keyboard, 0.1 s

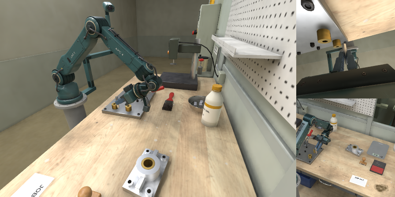R -148 325 592, -77 54 33, -39 0 -92, 11. Camera 413, -1 47 89, 100 2 0

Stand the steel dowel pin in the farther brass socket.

> f2 w3 x11
